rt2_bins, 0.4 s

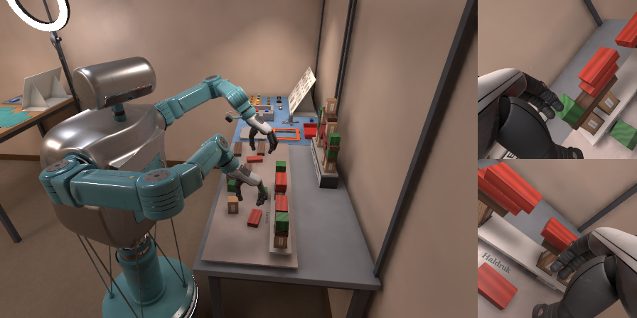R 518 32 138, 0 0 -100, 100 2 0, 47, tips 15 16 124, 21 78 125, 4 78 125. L 510 265 209, 1 0 -100, -100 9 -1, 53, tips 15 -13 124, 21 -81 125, 4 -81 126. Base. Camera 698 -674 729, -25 82 -51, 96 28 -3

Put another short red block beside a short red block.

0 132 153 95 127 128 125 128 128 128 128 128 128 128 128 128 128 93 193 123 129 128 109 113 128 128 128 128 128 128 128 128 128 128 128 128
